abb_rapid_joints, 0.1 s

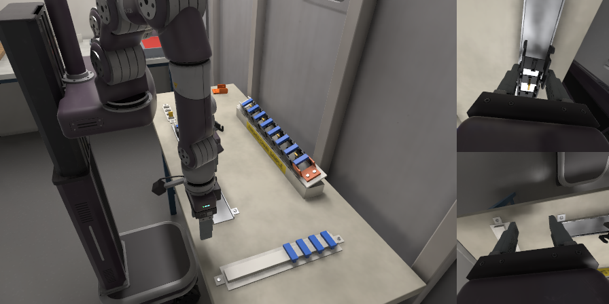R joints 68 36 30 112 0 3 -68, 171 -469 89, 0 0 -100, 0 100 0, 64. L joints -66 81 -27 97 0 28 155, 250 -237 59, 0 0 -100, -100 1 0, 55. Torso joints 857. Base. Camera 50 -938 658, 30 75 -59, 93 -36 2
T_ROB_R: MoveAbsJ [68.4,35.6,30.1,111.5,-0.1,2.7,-68.0], vmax, fine, tool0;
T_ROB_R: g_MoveTo 63.7;
T_ROB_L: MoveAbsJ [-65.9,81.5,-26.6,97.3,0.2,27.7,155.3], vmax, fine, tool0;
T_ROB_L: g_MoveTo 54.7;
Set_torso [856.6];
Set_base [0.0,0.0,0.0];

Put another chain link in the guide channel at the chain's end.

T_ROB_L: MoveAbsJ [-65.9,82.0,-26.4,96.9,0.1,27.3,155.3], vmax, fine, tool0;
T_ROB_L: g_MoveTo 45.1;
